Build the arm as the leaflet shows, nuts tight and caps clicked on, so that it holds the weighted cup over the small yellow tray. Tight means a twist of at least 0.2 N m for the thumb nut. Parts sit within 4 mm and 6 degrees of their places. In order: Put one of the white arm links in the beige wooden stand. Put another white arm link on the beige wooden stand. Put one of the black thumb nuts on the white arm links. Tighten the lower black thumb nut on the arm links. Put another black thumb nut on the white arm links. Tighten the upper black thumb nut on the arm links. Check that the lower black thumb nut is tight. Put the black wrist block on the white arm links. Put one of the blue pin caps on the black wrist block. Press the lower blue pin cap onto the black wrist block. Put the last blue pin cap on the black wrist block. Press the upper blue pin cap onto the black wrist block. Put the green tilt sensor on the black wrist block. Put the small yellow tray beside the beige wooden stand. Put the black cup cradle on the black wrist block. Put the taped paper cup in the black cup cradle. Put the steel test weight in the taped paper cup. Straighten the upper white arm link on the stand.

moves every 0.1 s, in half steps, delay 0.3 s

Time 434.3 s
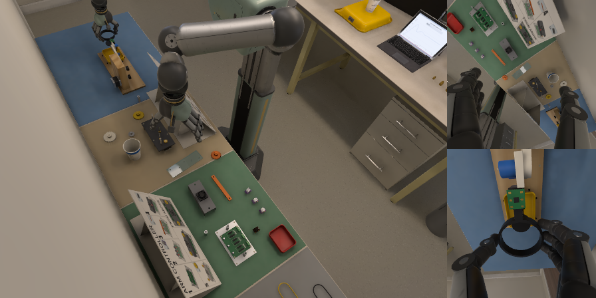C558 R364783600494600508417500444070t500454645i523535647m500542646r477537647e426685632 L481700391500600500400500509126t500576645i523426647m500426647r477426647e551622421

R504508500
R504508500
R502508500
R502504500
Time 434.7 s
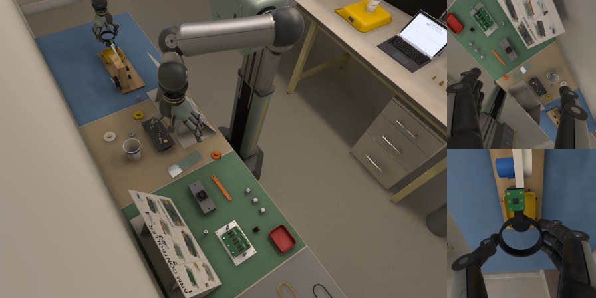C558 R364785600495600508418500443070t500454645i523535647m500542646r477537647e426686631 L481700391500600500400500509126t500576645i523426647m500426647r477426647e551622421

hold
hold
Rt500509500i500498500m500493500r500495499
Rt500503500i500499500m500497500r500498500
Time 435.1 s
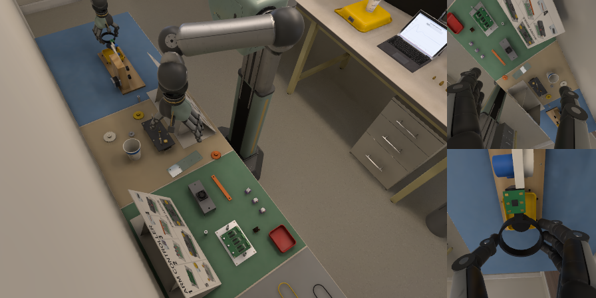C558 R364787600495600508417500443070t500454645i523535647m500542646r477537647e426687631 L481700391500600500400500509126t500576645i523426647m500426647r477426647e551622421

Rt500499500i500501500m500501500r500501500
hold
Ri500501500m500501500r500501500
Rt500499500i500501500m500501500r500501500
R504498500t500498500i500504500m500503500r500503500
Rt500493500i500510500m500506500r500509500
Rt500489500i500516500m500510500r500515499
Rt500492500i500513500m500507500r500511499
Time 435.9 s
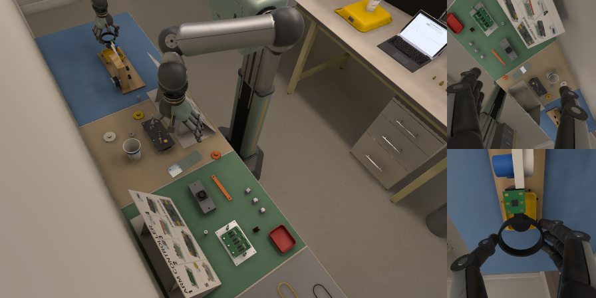C558 R364787600495600508417500444075t500452645i523537647m500545646r477540647e426687631 L481700391500600500400500509126t500576645i523426647m500426647r477426647e551622421

Rt500497500m500503500
Rt500501500r500501500
Rt500503500
hold
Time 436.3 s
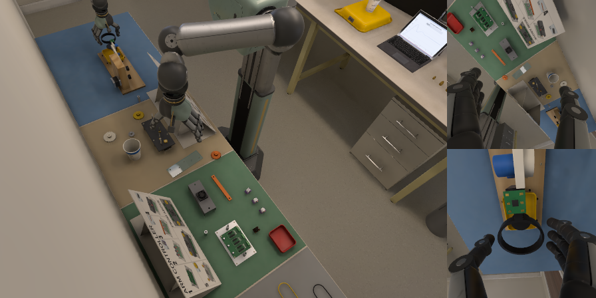C558 R364787600495600508417500444092t500443645i523551647m500553647r477552647e426687631 L481700391500600500400500509126t500576645i523426647m500426647r477426647e551622421

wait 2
R502480498i500499500m500499500
R502460498
R500452496500500502500
R495452490496500504500
R477452471488502507500
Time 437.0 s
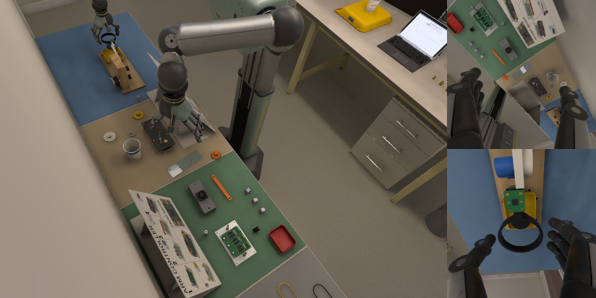C558 R364785600494600508418500443089t500446645i523552647m500553647r477553647e426686631 L481700391500600500400500509126t500576645i523426647m500426647r477426647e551622421

R456454452477504511500
R445458431469506512500
R448464417463508512500
R463478402458510506500
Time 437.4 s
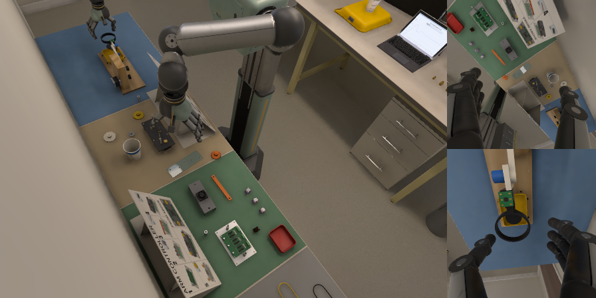C558 R360775596490600502417493444089t500446645i523552647m500552647r477553647e427684633 L481700391500600500400500509126t500576645i523426647m500426647r477426647e551622421

R479490393454512500500e489510481
R499504390454510494500e491518482
R516516389457506488500e487526475
R529528391463502482500e484530465
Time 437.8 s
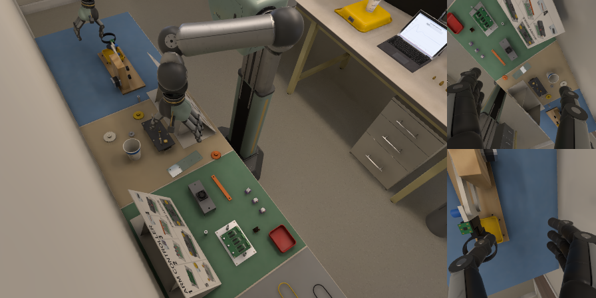C558 R350769576484595475415474455089t500446645i523552647m500552647r477553647e425684630 L481700391500600500400500509126t500576645i523426647m500426647r477426647e551622421

R537534392469498476500
R541534394481490473500
R543532392495480476500
R545528392515468485500
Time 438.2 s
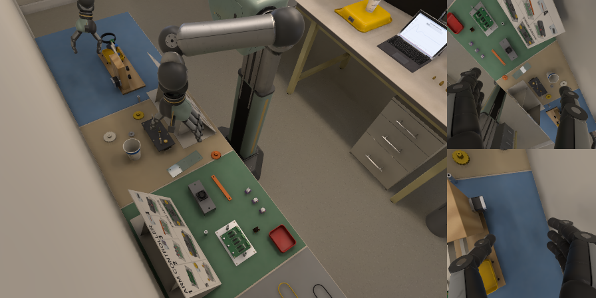C558 R353773552493586449410472467089t500446645i523552647m500552647r477553647e423689626 L481700391500600500400500509126t500576645i523426647m500426647r477426647e551622421

R554524389532456494500
R560520391544452510500
R565520395549454522500e498474346
R573526401549458528500e513480358
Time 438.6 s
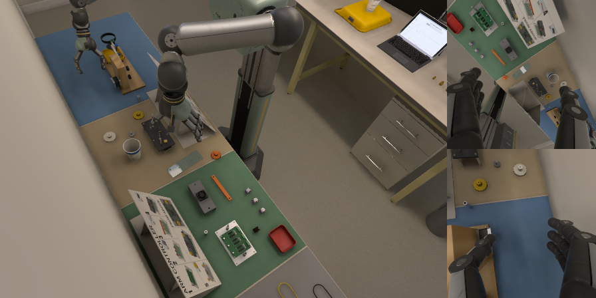C558 R362781529516586452414487450089t500446645i523552647m500552647r477553647e415694603 L481700392500600500400500509126t500576645i523426647m500426647r477426647e551622421

R575526410543464530500e523492369
R564526429531472526500e525502393
R543518450519482519500
R523510475511490511500
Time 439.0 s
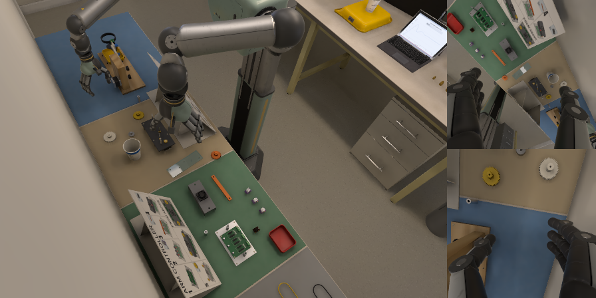C558 R376787507511599489437498423089t500446645i523552647m500552647r477553647e413689571 L482700391500600500400500508126t500576645i523426647m500426647r477426647e552622421

hold
hold
hold
hold
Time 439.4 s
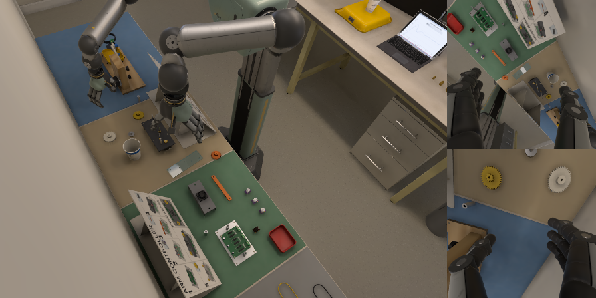C558 R384790497500600503446502416089t500446645i523552647m500552647r477553647e418689555 L482700391499600500400499509126t500576645i523426647m500426647r477426647e551622421

hold
R502500504
hold
hold
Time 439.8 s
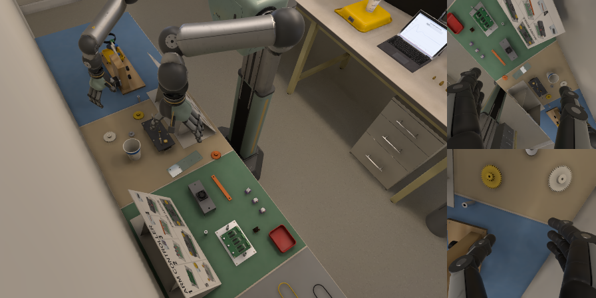C558 R383790498500600503446502416089t500446645i523552647m500552647r477553647e418689555 L481700391500600500400500509126t500576645i523426647m500426647r477426647e552622421

hold
B500504501
R504498504 B501515505
B502530509
B502542513
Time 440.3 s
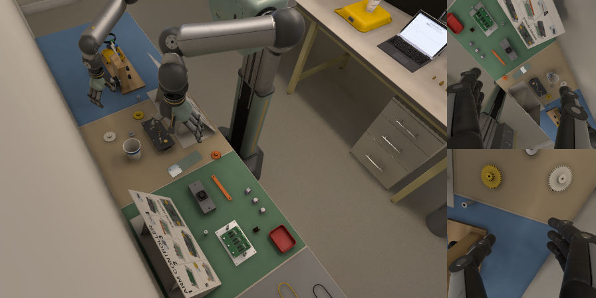C558 R383791498500600503446502416089t500446645i523552647m500552647r477553647e418689555 L482700391499600500400500508126t500576645i523426647m500426647r477426647e551622421

B502549515
B502549516
B502543514
B502533510
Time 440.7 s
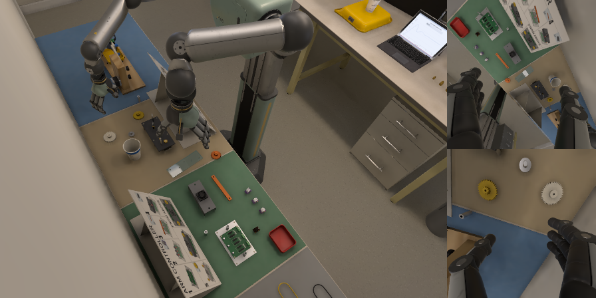C558 R390791486500600502448502414089t500446645i523552647m500552647r477553647e423689542 L490699382500600499400500506126t500576645i523426647m500426647r477426647e560622412

B501517505
hold
hold
R499500506498500500500
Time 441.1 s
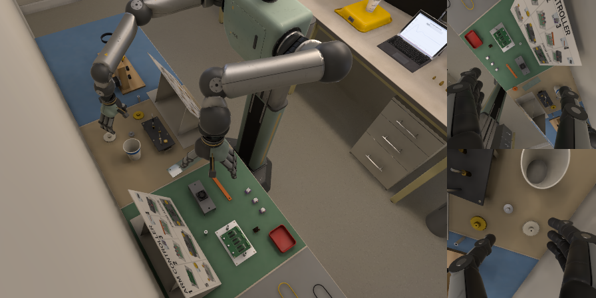C558 R404790460499600503452503412089t500446645i523552647m500552647r477553647e433689522 L510701359499600501400499502126t500576645i523426647m500426647r477426647e576622396

hold
hold
hold
R504496500
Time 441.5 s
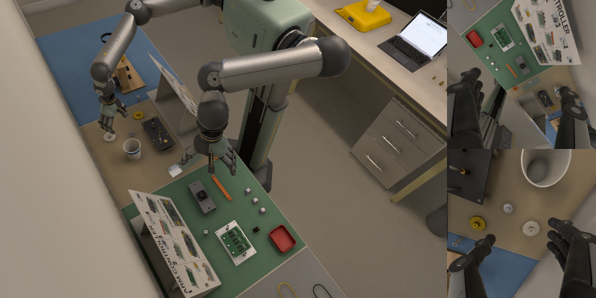C558 R403791463500600502452502412089t500446645i523552647m500552647r477553647e433689521 L507699363500600499400500502126t500576645i523426647m500426647r477426647e576622396

hold
hold
R504498500
R532496466498494500500
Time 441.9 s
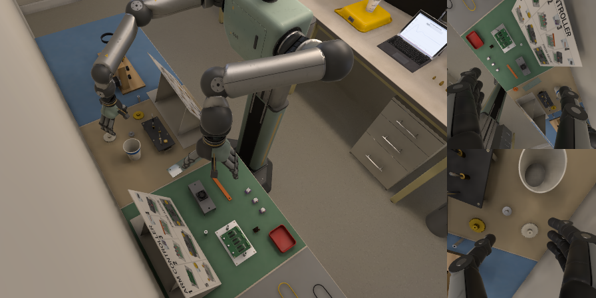C558 R404790460499600503452502412089t500446645i523552647m500552647r477553647e434689521 L510700360499600500400499502126t500576645i523426647m500426647r477426647e577622396

R563496429498490500500
R577494412498488500500
R574496416498488500500
R553510442498492500500
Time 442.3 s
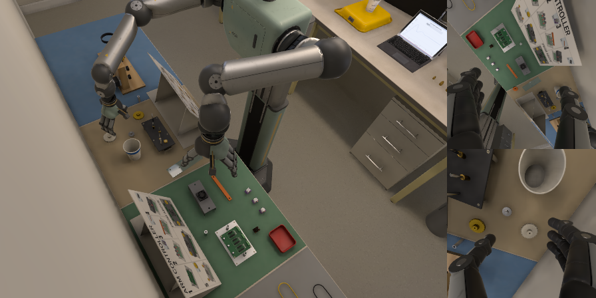C558 R406790458500600502454501411089t500446645i523552647m500552647r477553647e434689519 L508700361500600500400500502126t500576645i523426647m500426647r477426647e577622396

R530522471498496500500
R511518493
hold
hold
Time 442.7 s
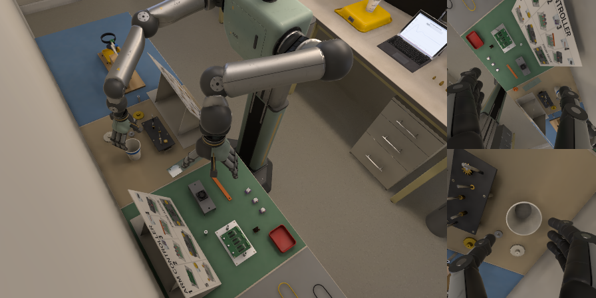C558 R421791440500600501461501408089t500446645i523552647m500552647r477553647e442691506 L509700360499600500400499502126t500576645i523426647m500426647r477426647e577622396

hold
hold
hold
R504506502
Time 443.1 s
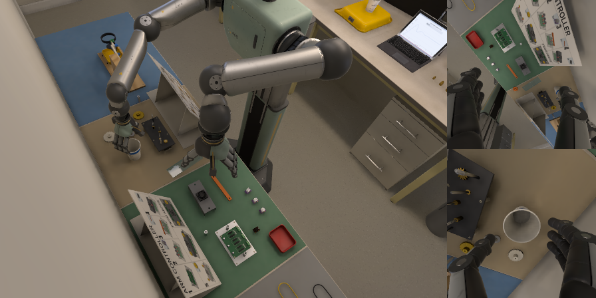C558 R422793439500600500461500408089t500446645i523552647m500552647r477553647e444693504 L509700361500600500400500502126t500576645i523426647m500426647r477426647e576622396

R504516502 L502498504
R504524502500498502500
R502528500
R504526500
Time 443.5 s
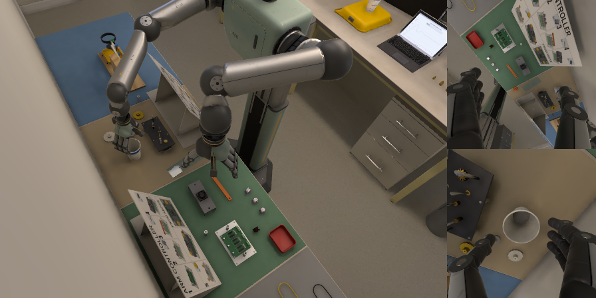C558 R422794439500600500461500408089t500446645i523552647m500552647r477553647e444693504 L509700361499600500400499502126t500576645i523426647m500426647r477426647e577622396

R504524504
R502520504
R502512504
R502504504
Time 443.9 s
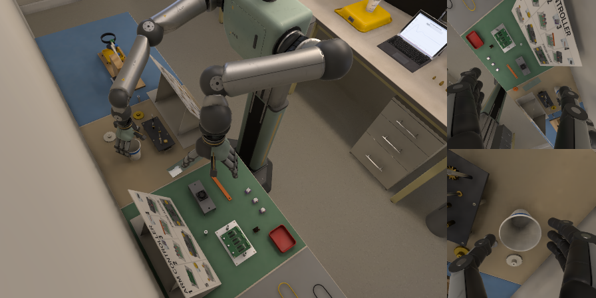C558 R422800438499600500462500408089t500446645i523552647m500552647r477553647e447697501 L509700361499600500400499502126t500576645i523426647m500426647r477426647e577622396

hold
hold
hold
Rt500503500i500497500m500496500r500497500
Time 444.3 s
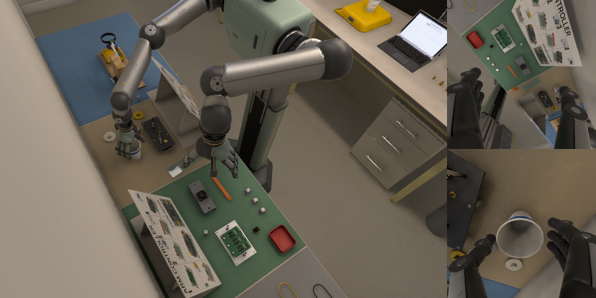C558 R422803438499600500462500408089t500446645i523552647m500552647r477553647e448699500 L509700361499600500400499502126t500576645i523426647m500426647r477426647e577622396

Rt500507500i500493500m500493500r500493500
Rt500510500i500490500m500490500r500490500
Rt500510500i500490500m500495500r500489500
Rt500508500i500495500m500495500r500495500
Rt500498500i500500499m500499500r500499500
Rt500498500i500499500m500496500r500499500
Rt500501500i500497500m500495500r500497500
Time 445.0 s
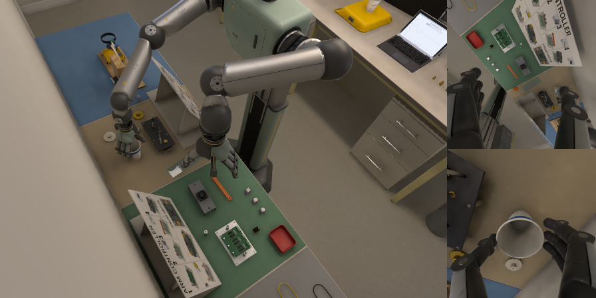C558 R422803438499600500462500408073t500454645i523543647m500544647r477544647e448699500 L509700361499600500400499502126t500576645i523426647m500426647r477426647e577622396

Rt500505500i500494500m500493500r500495500
Rr500495500
Rt500506500i500496500m500494500r500496500
Ri500496500m500493500r500496500
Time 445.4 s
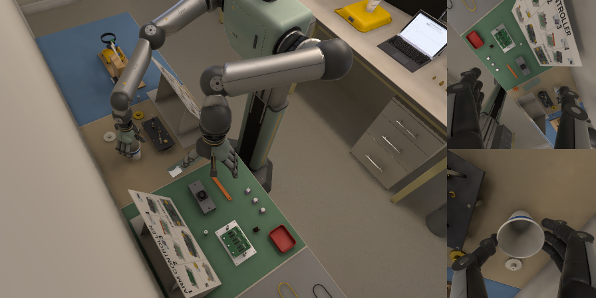C558 R422803438499600500462500408070t500454645i523541646m500542647r477541647e448699500 L509700361499600500400499502126t500576645i523426647m500426647r477426647e577622396

Rt500506500
R501486506t500506499m500492499
R501466506m500493499
R489444521500504500500t500504500m500494500e473462521
